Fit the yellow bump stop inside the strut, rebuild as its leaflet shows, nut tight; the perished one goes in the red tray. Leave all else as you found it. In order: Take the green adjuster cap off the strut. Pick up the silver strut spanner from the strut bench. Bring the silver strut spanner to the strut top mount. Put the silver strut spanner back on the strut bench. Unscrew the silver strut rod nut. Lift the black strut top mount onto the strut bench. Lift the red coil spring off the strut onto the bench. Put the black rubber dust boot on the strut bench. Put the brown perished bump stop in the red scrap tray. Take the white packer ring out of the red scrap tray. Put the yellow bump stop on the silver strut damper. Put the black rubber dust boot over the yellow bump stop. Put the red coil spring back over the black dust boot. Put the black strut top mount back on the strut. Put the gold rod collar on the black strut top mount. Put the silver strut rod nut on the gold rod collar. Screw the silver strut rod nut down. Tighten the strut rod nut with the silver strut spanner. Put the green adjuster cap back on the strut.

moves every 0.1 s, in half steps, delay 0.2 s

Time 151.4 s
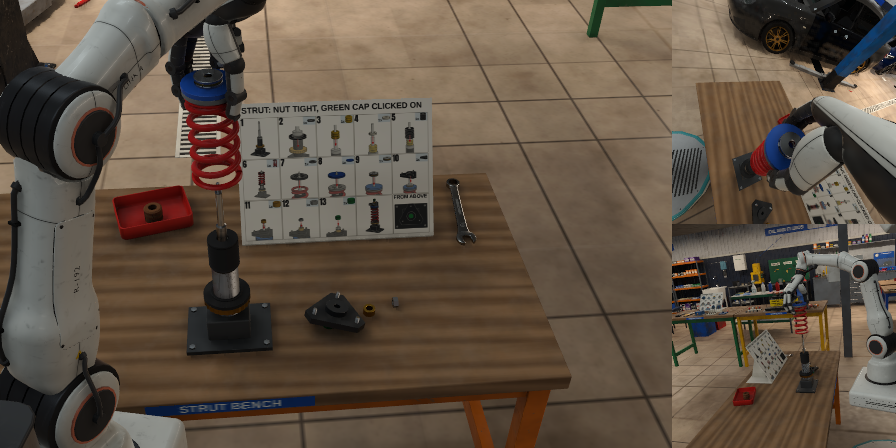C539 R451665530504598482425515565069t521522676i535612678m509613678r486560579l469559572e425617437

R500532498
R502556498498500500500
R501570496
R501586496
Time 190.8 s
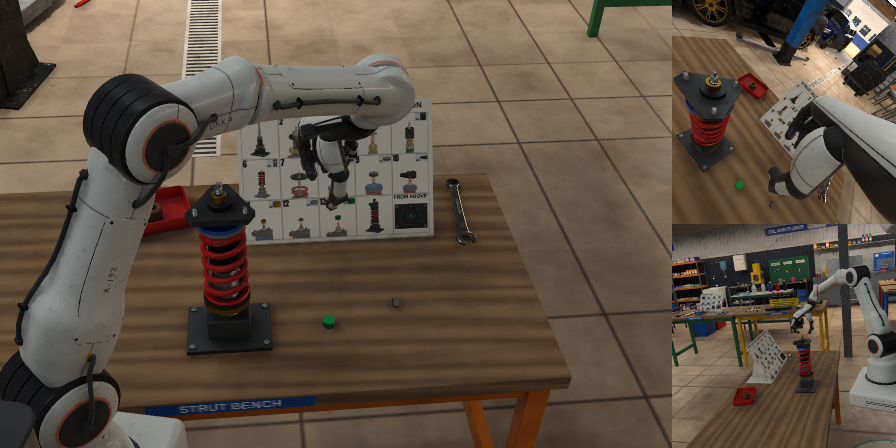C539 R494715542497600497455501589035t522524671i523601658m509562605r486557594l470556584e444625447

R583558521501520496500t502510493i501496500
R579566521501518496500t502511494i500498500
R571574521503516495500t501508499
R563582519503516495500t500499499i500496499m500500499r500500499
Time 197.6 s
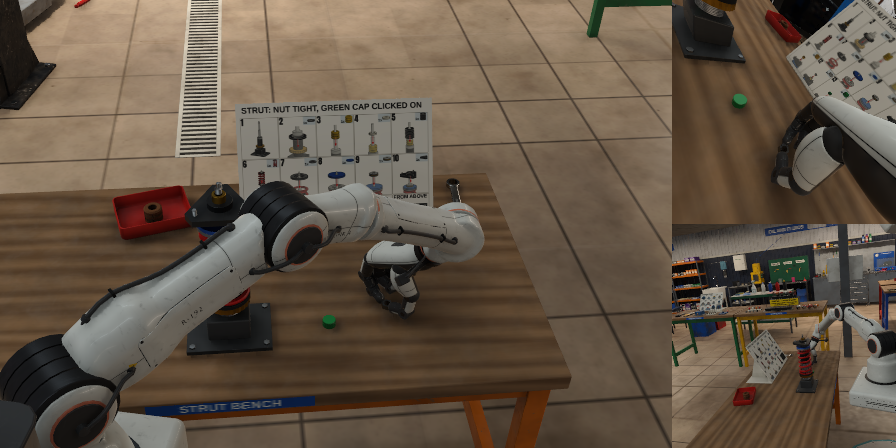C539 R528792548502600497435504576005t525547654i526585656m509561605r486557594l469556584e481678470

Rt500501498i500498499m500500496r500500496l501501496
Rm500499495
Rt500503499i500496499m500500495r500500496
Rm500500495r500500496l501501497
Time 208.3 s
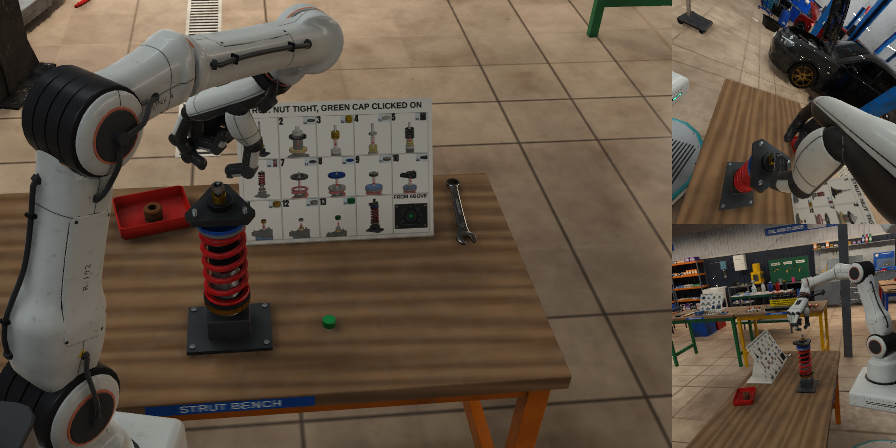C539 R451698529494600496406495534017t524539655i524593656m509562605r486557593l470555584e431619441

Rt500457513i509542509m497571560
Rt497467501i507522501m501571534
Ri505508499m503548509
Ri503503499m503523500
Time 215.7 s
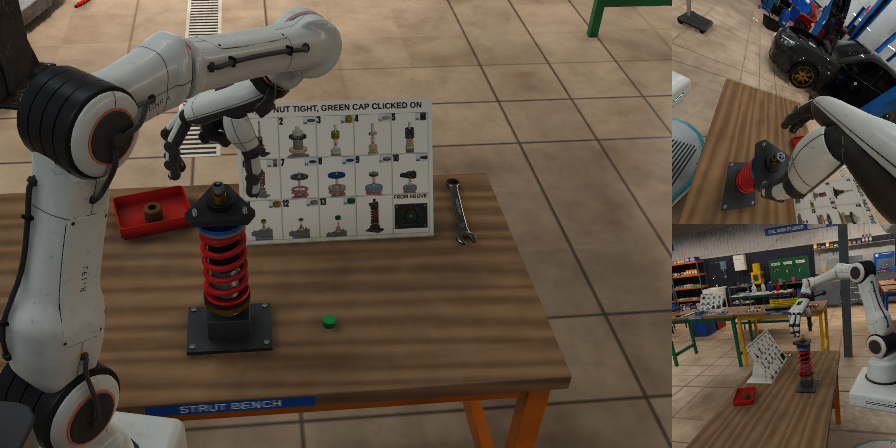C539 R450699527494600496406496534111t522502677i533633678m509636678r486557593l470555584e430619440

R496506489t500511500i500488500m500488500
R498508491t500510500i500488500m500488500
R497512493t500509500i500488500m500488500
R498514498t500509500i500488500m500488500
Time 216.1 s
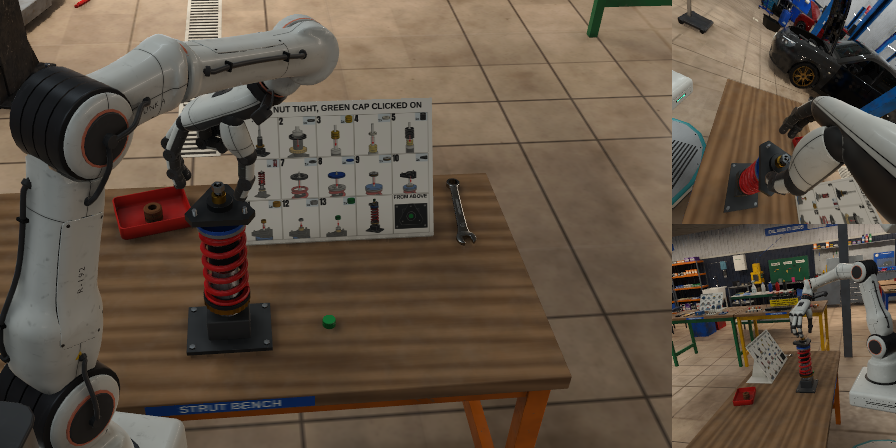C539 R449700525494600496406495534078t521518676i533617678m509620678r486557593l470555584e429618438

R500512498t500508500i500488500m500488500
R500508498t500509500i500488500m500488500
Rt500509500i500489500m500488500
Rt500509500i500495500m500490500
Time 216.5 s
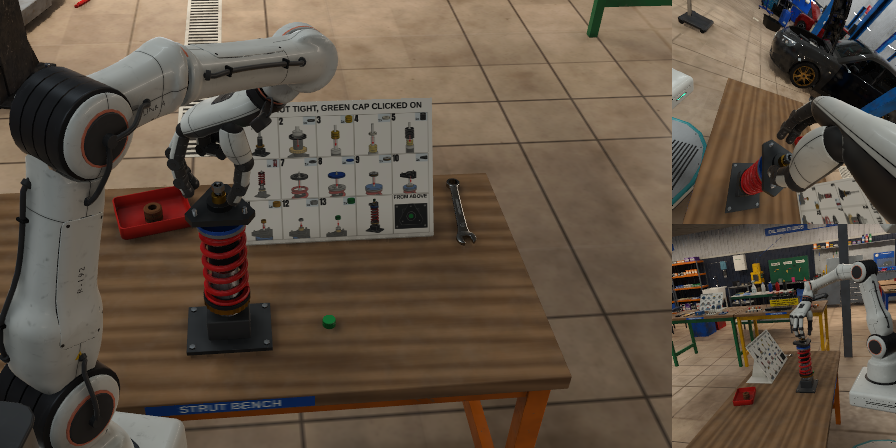C539 R449703524494600496406495534052t521529677i533601678m509604678r486557593l470555584e429618438

Rt500510500i500495500m500495500
Rt500503500m500495500
Rt500504500i500497500
Rm500499500
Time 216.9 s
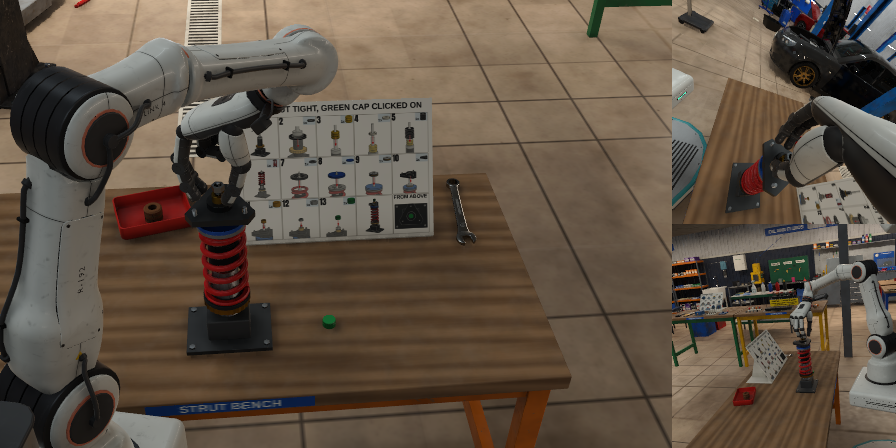C539 R449703524494600496406495534030t521540677i533591678m509591678r486557593l470555584e429618438

Rt501506499i500497499m500498499r500501497l501501497
Rt500501500i500499500m501500500r500501500l500500501
R500498498m500499500r500500501l500500501
R509500494i500501500
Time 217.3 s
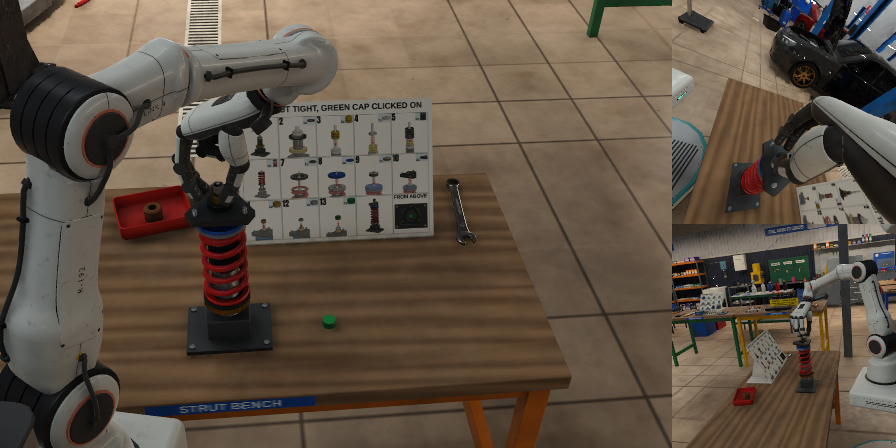C539 R449703524494600496406495534022t521545676i533588678m509589678r486557593l470556584e429618438

R521500498i500501500
R531502537
R531506576
R506506571498500498500m500493498
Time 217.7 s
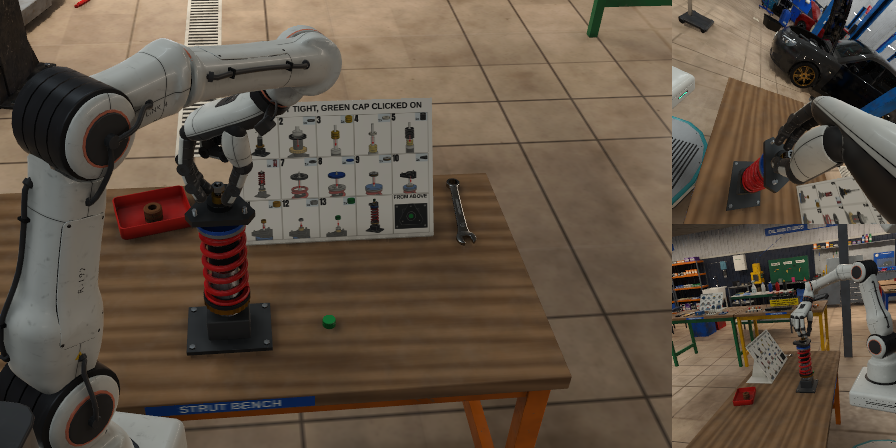C539 R451703524494600496406495534023t521545677i533588678m509590678r486557594l470555584e430618439

R469500530i499495499
R454490466i500497499m501500500
R463488421i500499500m500501500
R499492426t503502500
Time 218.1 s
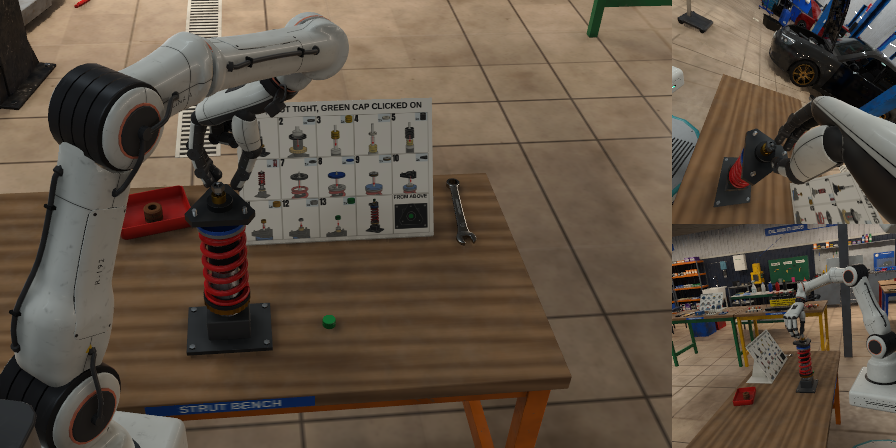C539 R453704535494600494406496533023t521544677i534589678m509588678r486557594l470555584e434622448

R531500468t504506499
R548508533t501502500
R539510576
R506510569m499492498
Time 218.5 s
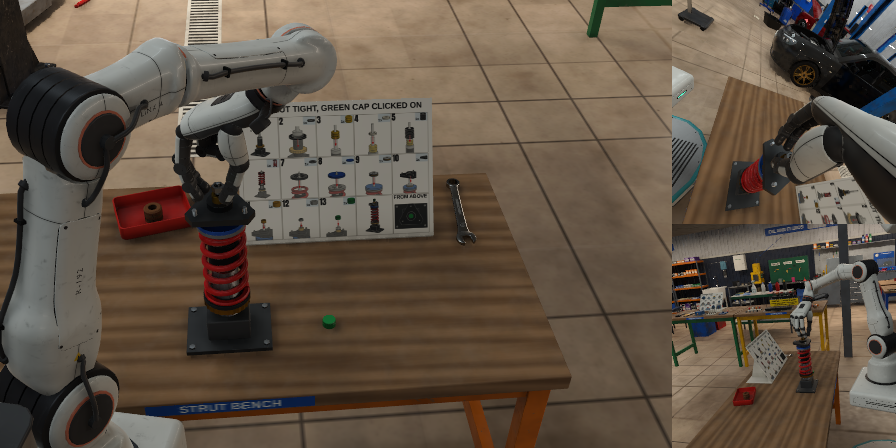C539 R451703524495600497406496534022t521545677i534588678m509589678r486557594l470555585e429618438

R472504529
R454494466i499496499m500499500
R461490420i500499500
R495492427t502501500
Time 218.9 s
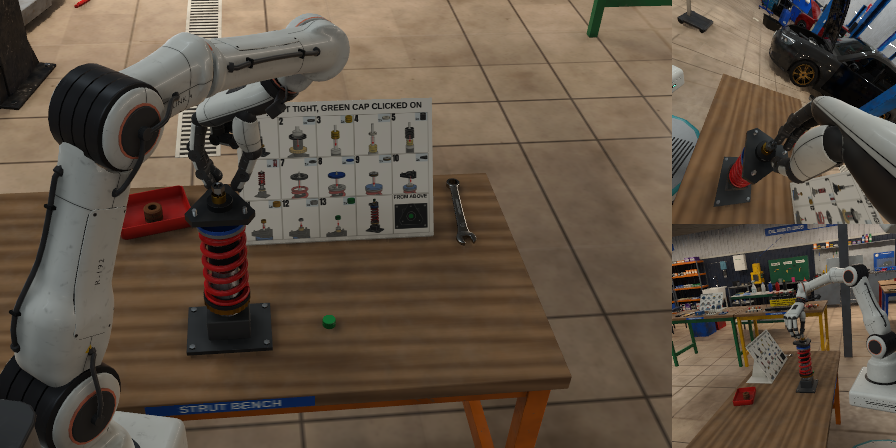C539 R452705535494600494406496533021t522545677i534588678m509588678r486557594l470555585e434622448

R529500467t503504499i500501500
R546506534
R535506577
R503506572t499500500
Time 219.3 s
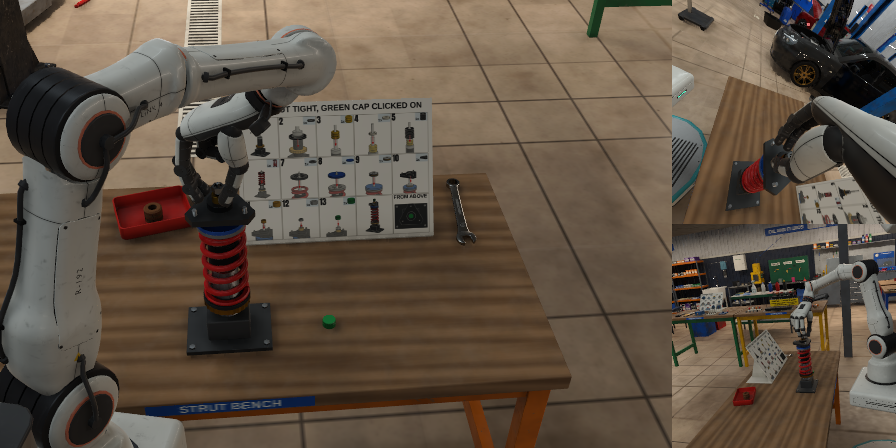C539 R451704523495600497406496534022t522545677i534588678m509588678r486557594l470555585e429618438

R469500532i499494499
R453492470
R463490425i500499500
R501492429t504501500
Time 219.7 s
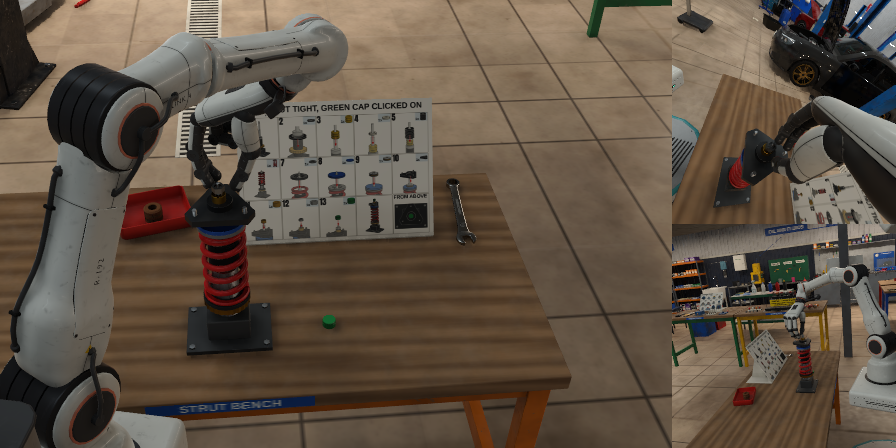C539 R452705536494600494406496533022t521545677i534589678m509588678r486557594l470555585e434622448

R532496466t507506499
R547504528t502502500
R537508575
R506508571t499500500
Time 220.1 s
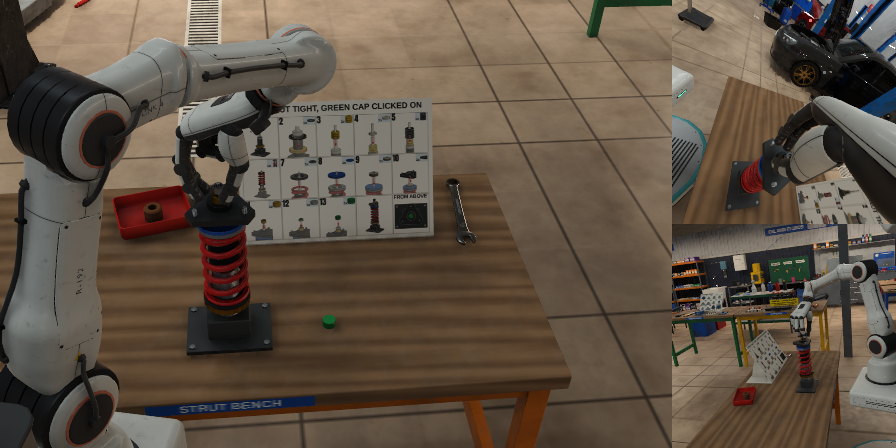C539 R451703524495600497406496534022t521544677i534588678m509588678r486557594l470555585e429618438

R471502531
R456494466i499497499
R465490421
R500492431i500500499
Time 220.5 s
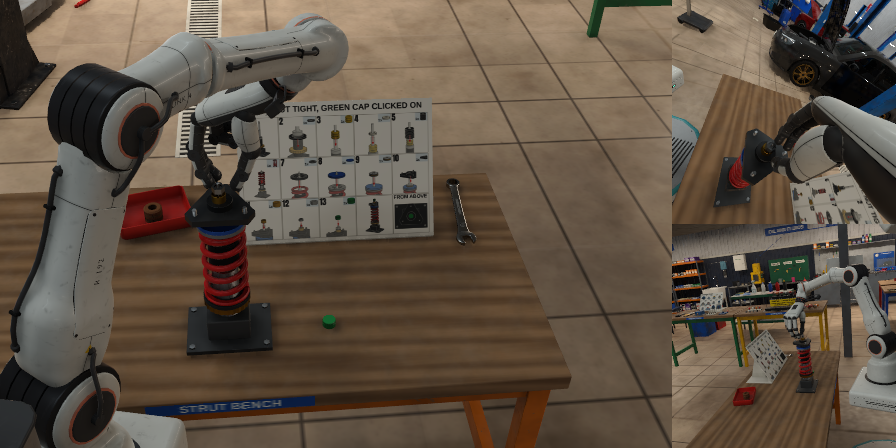C539 R452705536494600494406496533022t522545677i534588678m509588678r486557594l470555585e434622448

R528500463t504505499i500501500
R531504488t501501500
hold
hold
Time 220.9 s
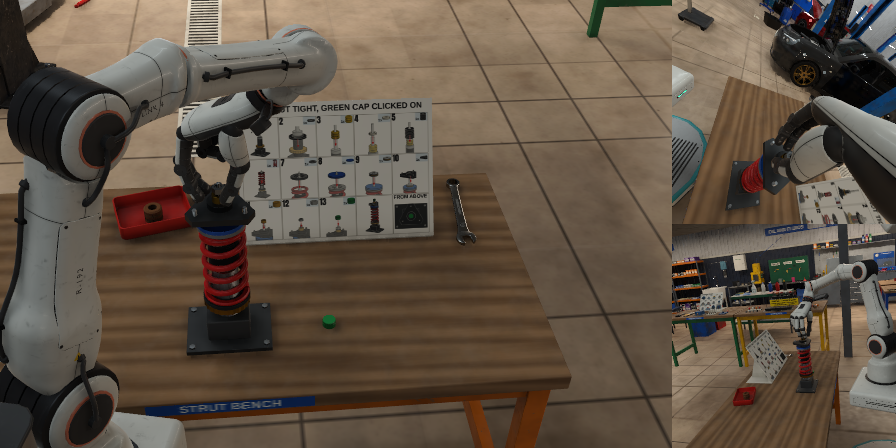C539 R451704523495600496406496534022t521545677i533588677m509588678r486557594l470555585e429618438

hold
R519502545m499495499
R530504584m499495498
R506506577m498490497
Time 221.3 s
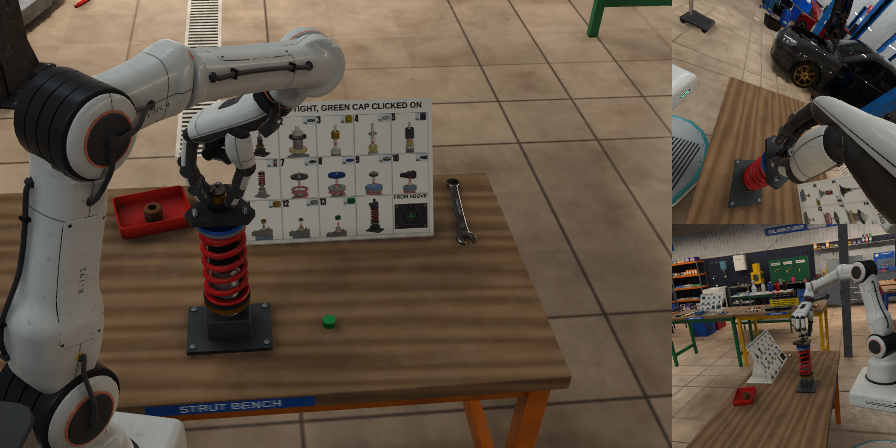C539 R452704523494600496406496533024t522545677i533588678m510591679r486557594l470555585e430618439

R471502531i499493499
R454496464m500501500
R462494419i500499500
R499496428
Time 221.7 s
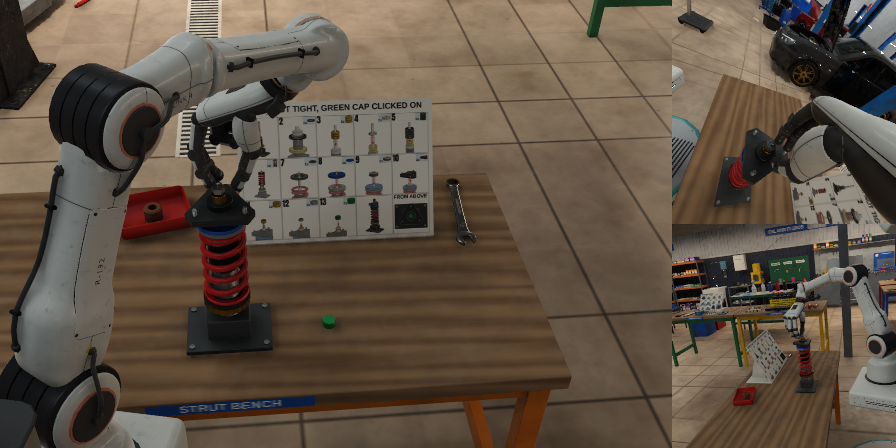C539 R453705536494600494406496533022t522545677i534589678m508586677r486557594l470555585e434622448

R531500470t503505499
R548504536t500501500
R537506579
R506506571
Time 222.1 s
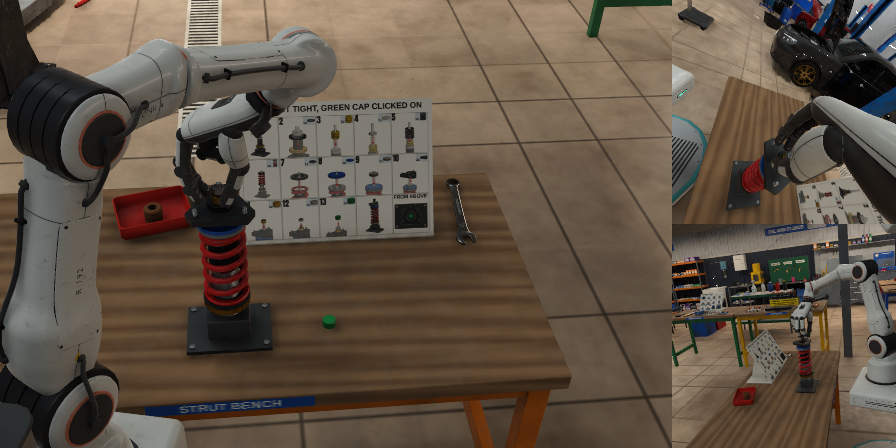C539 R451704523495600496406496534022t521545677i534588678m509589678r486557594l470555585e429618438

R471500533
R454494466
R463492421
R499492428
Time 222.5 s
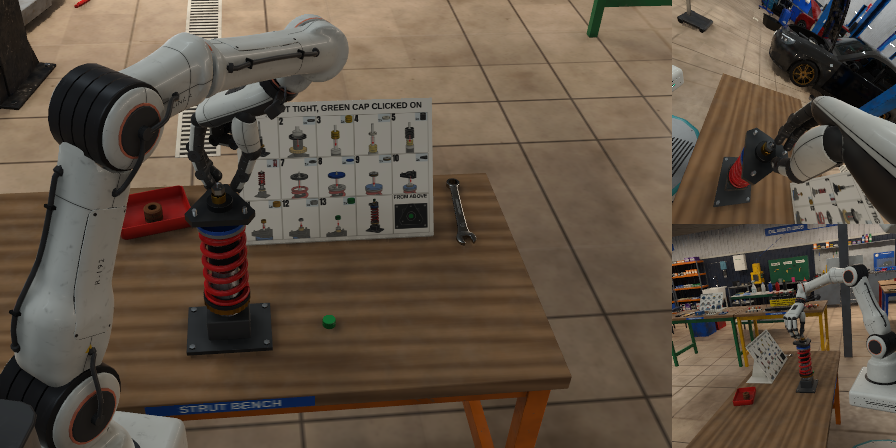C539 R452705536494600494406496533022t521545677i534588678m509588677r486557594l470555585e434622448

R529498469t505506499
R548506533t501501500
R537510577
R506510569
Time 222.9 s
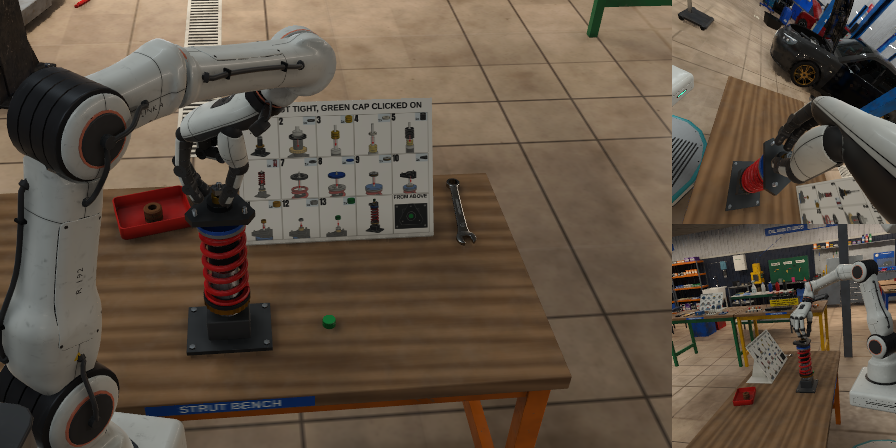C539 R451704524495600497406496534022t521545677i534588678m509589678r486557594l470555585e429618438

R471502531m500498500
R456494466t500500499
R465492421
R501494429
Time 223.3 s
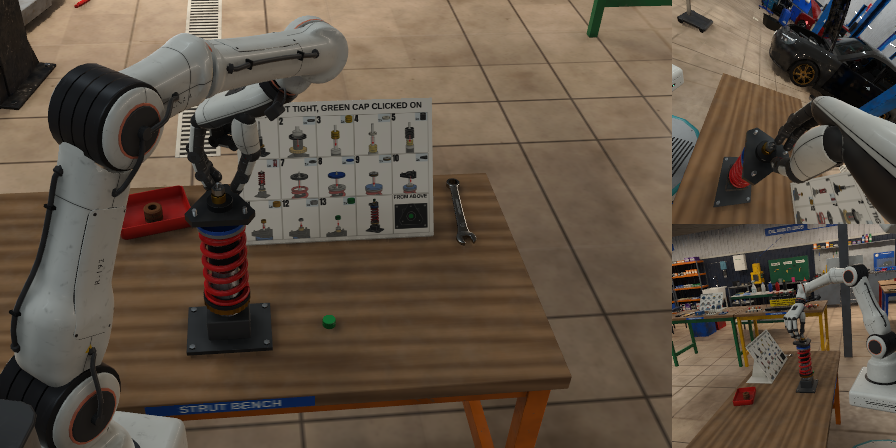C539 R453706535494600494406496533022t521545677i534589678m509588677r486557594l470555585e434622448

R529498467t504506499
R544502534t501502500
R537502577
R508504571
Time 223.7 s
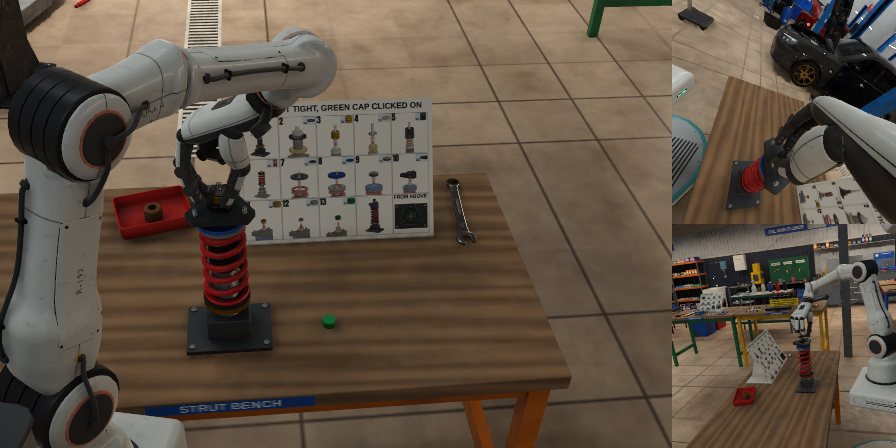C539 R451705523495600496406496534023t521544676i534588678m509589678r486557594l470555585e429618439

R472500529t500499500m500498499
R456494466
R466492419
R501494427
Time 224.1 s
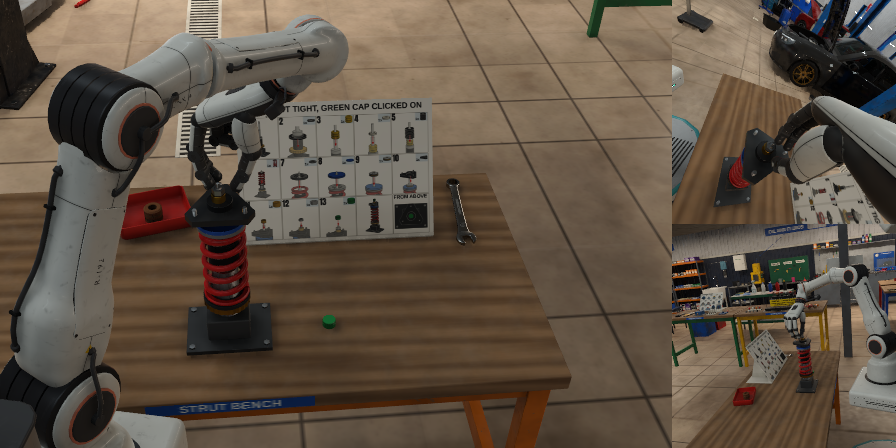C539 R452705535494600494406496533021t522545676i534588678m509588678r486557594l470555585e434622448

R531498468t503505500
R546504532t500501500
R539508576m500499500
R517508567m499492498
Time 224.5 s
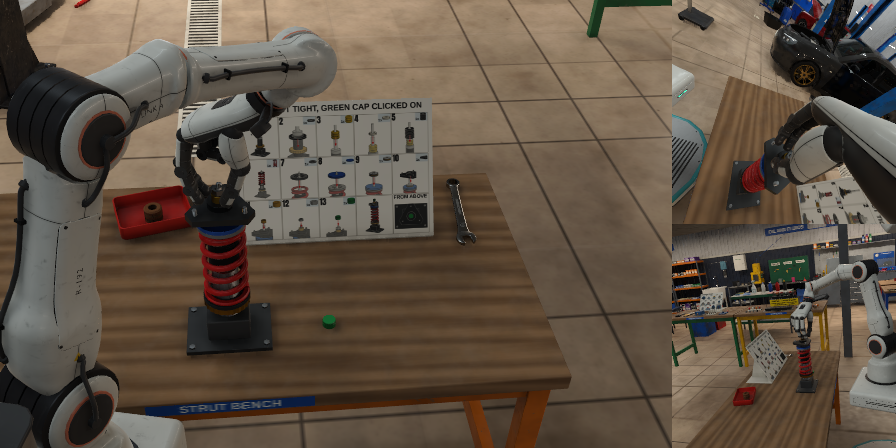C539 R451704523495600497406496534023t522544677i534588678m509589678r486557594l470555585e429618438

R496504538
R490498510i499493498
R494498499
Ri500500499m500501500
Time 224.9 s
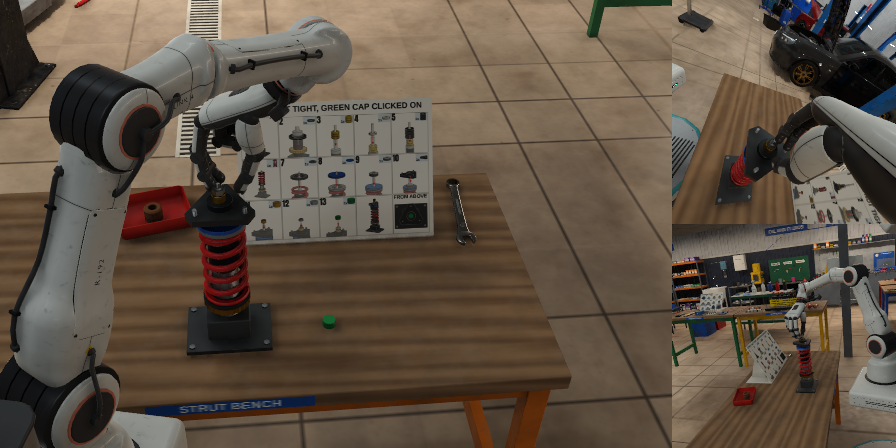C539 R454706535494600494406496533022t521545676i534589678m509588678r486557594l470555585e435623449

R500498498i500501500
hold
hold
R500482498
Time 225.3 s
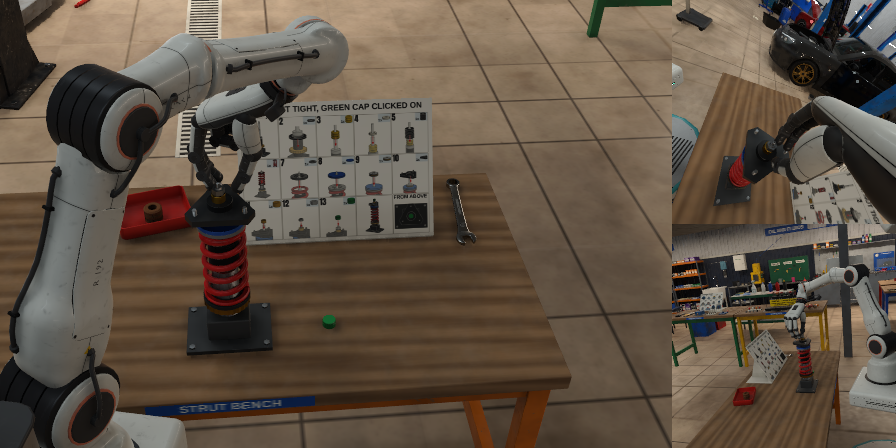C539 R453705535494600495406496534022t521545677i534587677m509588678r486557594l470555585e434622448

R500462500
R498440500
R496430499
R498436498
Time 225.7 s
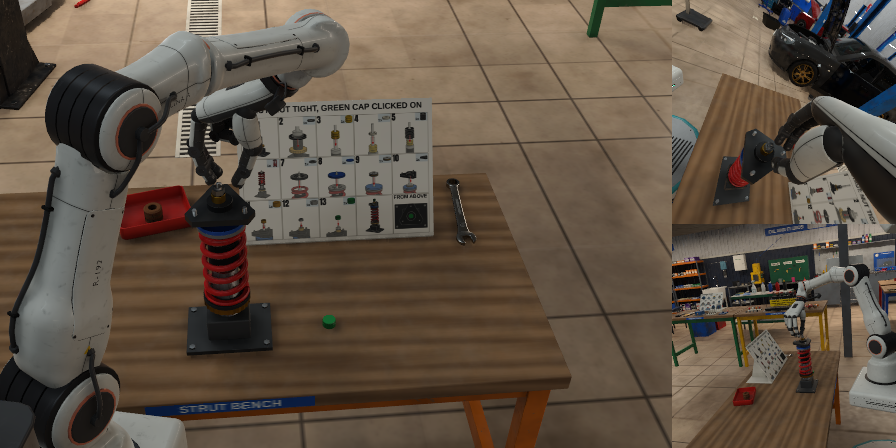C539 R454702535494600495406496533022t521545677i534588678m509589678r486557594l470555585e434622448

R500452498
R500476498
hold
hold
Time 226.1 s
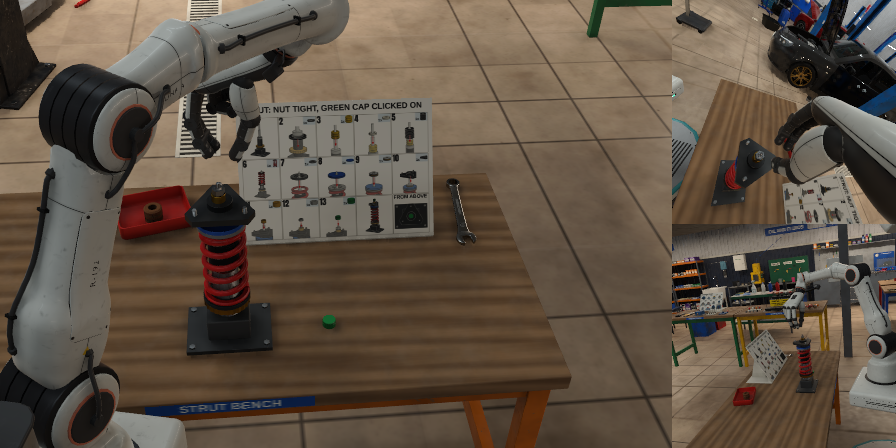C539 R453690535494600496406496533022t521545677i534588678m509589678r486557594l470555585e433621446

hold
R500498498
B501496500
B504490500
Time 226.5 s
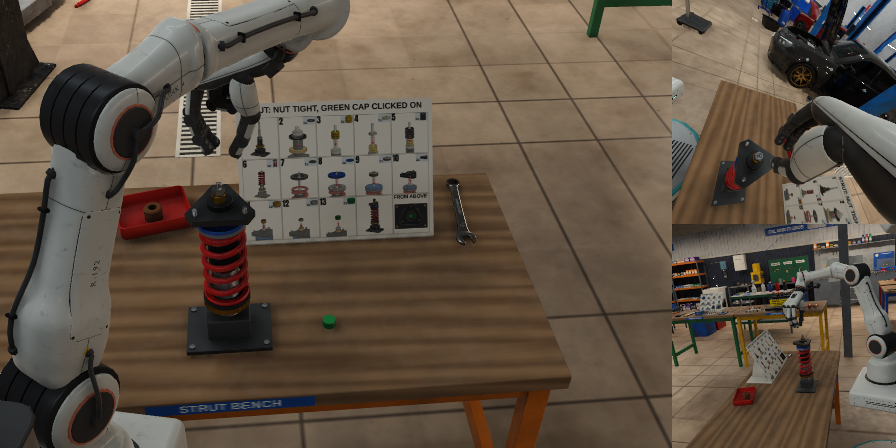C539 R453688535494600495406496533022t521545677i534588678m509589678r486557594l470555585e433621446

B507482500
B509475500
B511468500
B513462499
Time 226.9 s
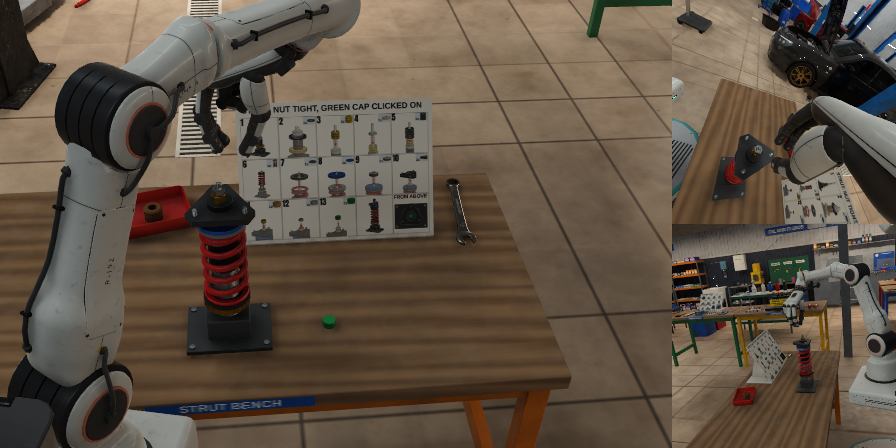C539 R459688537495600495406496533022t521545677i534588678m509589678r486557594l470555585e438621447

B516455499
B518450500
B520446500
B522441500
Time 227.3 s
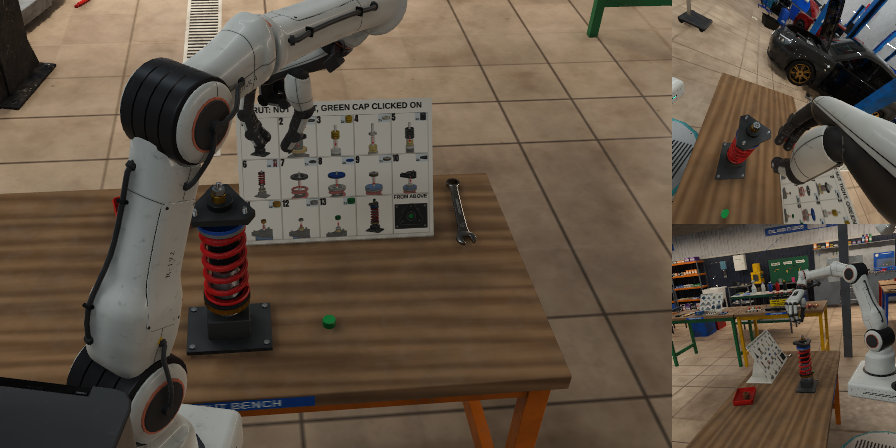C539 R477688540494600495406496534022t521545677i534588678m509589678r486557594l470555585e454621451

B522439499
B523434499
B524434499
B525432500
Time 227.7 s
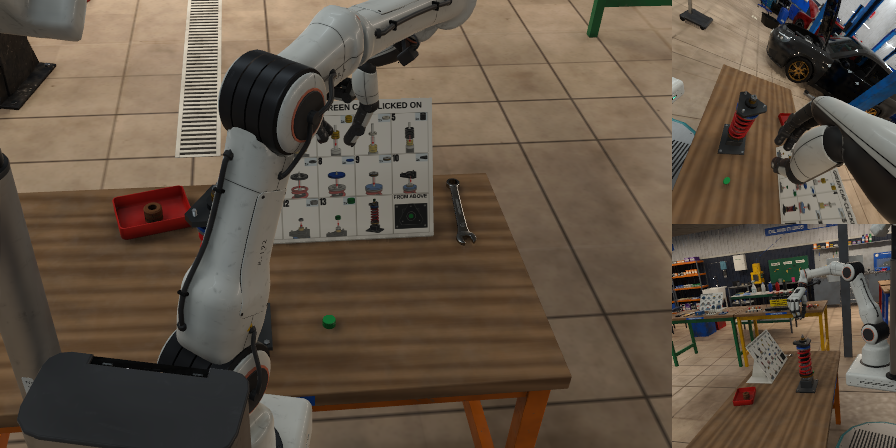C539 R504688546494600495406496534022t521545677i534588678m509589678r486557594l470555585e480621456

B525432500
B524433500
B524434499
B523437499
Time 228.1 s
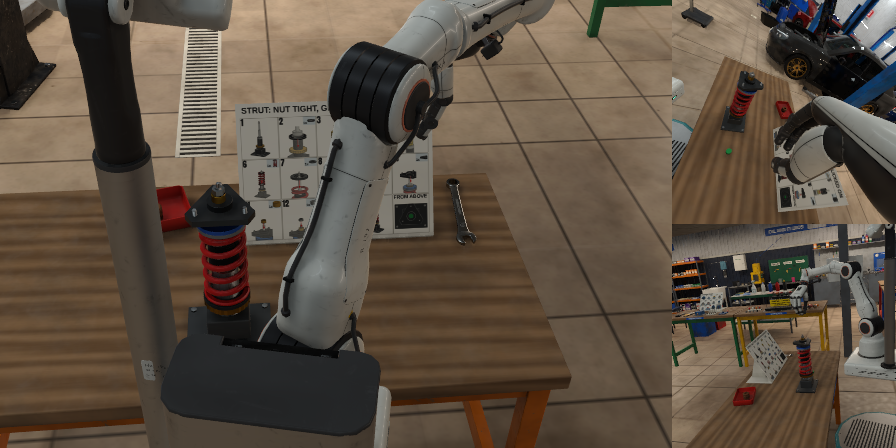C539 R535688552494600495406496534022t521545677i534588678m509589678r486557594l470555585e511621463

B522440499
B520444500
B518450500
B516455500
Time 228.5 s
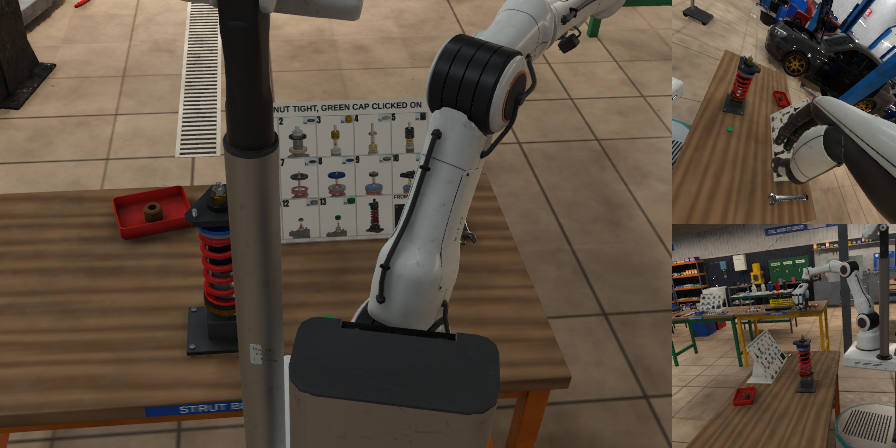C539 R564688558494600495406496534022t521545677i534588678m509589678r486557594l470555585e540621469

B514460499
B512466499
B510472500
B507480500
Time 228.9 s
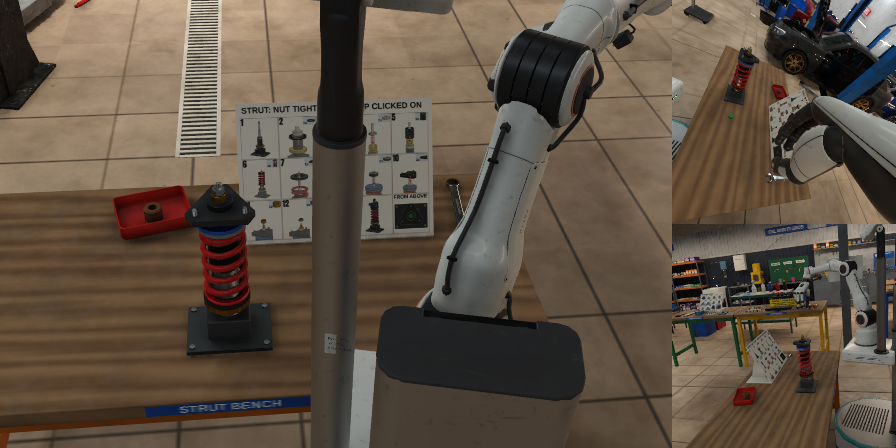C539 R583688562494600495406496534022t521545677i534588678m509589678r486557594l470555585e561621473

B505488500
B502495500
R496498499
hold
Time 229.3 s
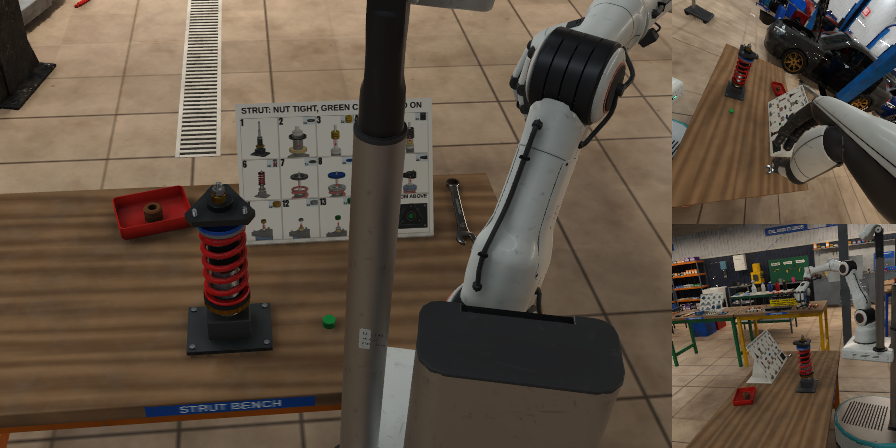C539 R592688564494600495406496534022t521545677i534588678m509589678r486557594l470555585e570621475

hold
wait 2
Rt500495501i500508502m500496497
Rt499478504i498527505m498481482
Rt500464503i495542503m498474457
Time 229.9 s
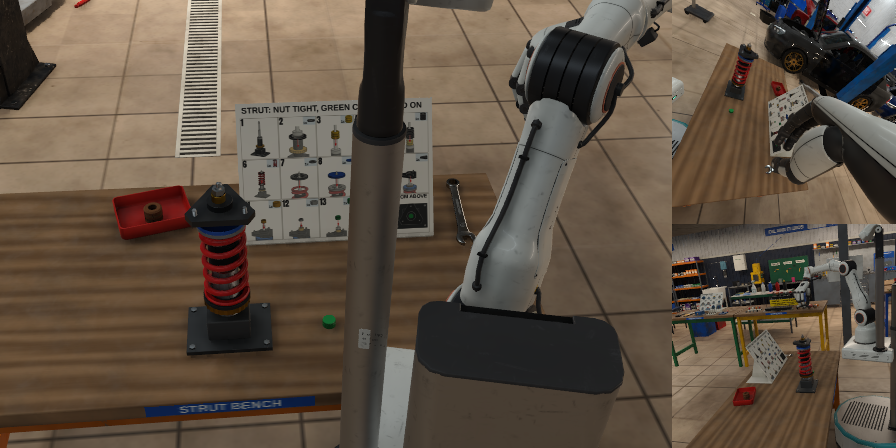C539 R591688564494600495406496534022t521545677i534588678m509589678r486557594l470555585e571621475

Rt500450498i491542498m500479441
Rt501463496i492528496m501492455
Ri493517495m502499478
Rt500491498i496510497m501499492
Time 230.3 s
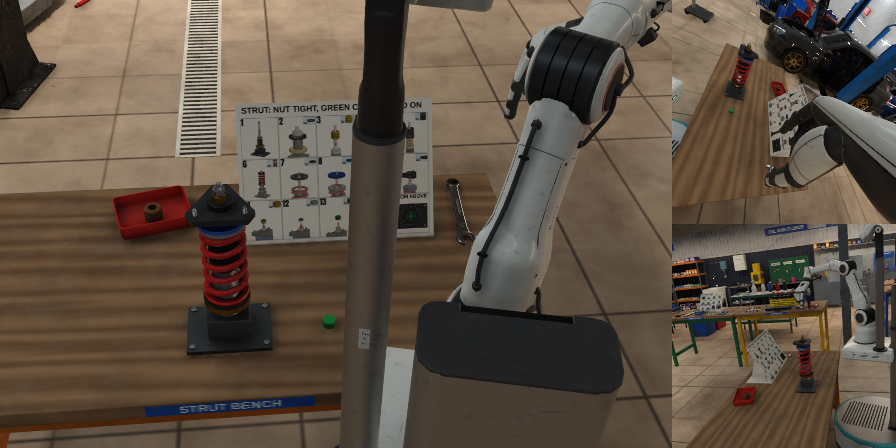C539 R591688564494600495406496534066t521508680i529630681m507561633r486557594l470555585e571621475

Rm500501493
hold
hold
R496514507500498500500t500506502i500498501
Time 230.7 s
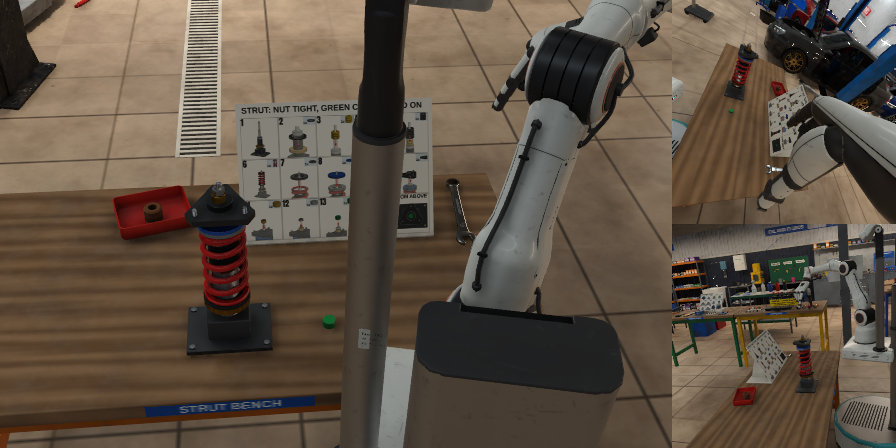C539 R591688564494600495406496534098t521485675i522648676m509560608r486557594l470555585e571621475

R496532518500496498500t500511502i500493502
R495558532500492498500t500514501i500489502
R494572540502490498500i500488500
R492586547502488498500i500493499
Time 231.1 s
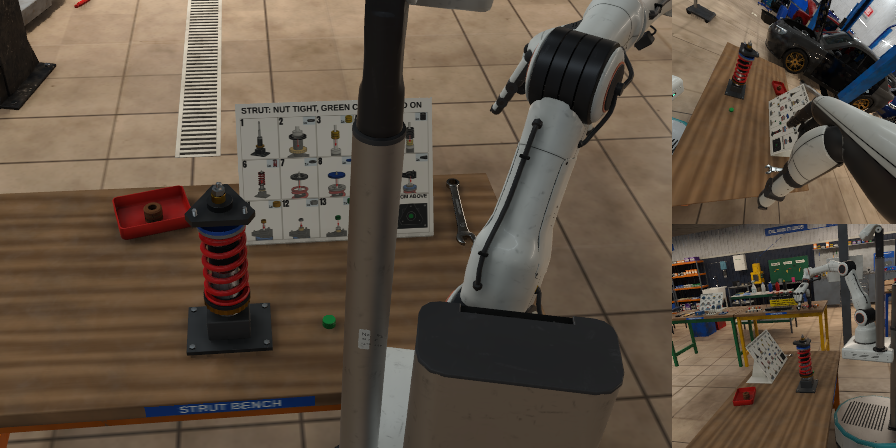C539 R591691566495600495406497533092t521489676i522645677m508562606r486557594l470555585e571622477

R492590549505488497500
R492594549505488497500t500502498i500494499
R492590547505488497500t500508500i500489500
R494594550505488497500t500512500i500489500
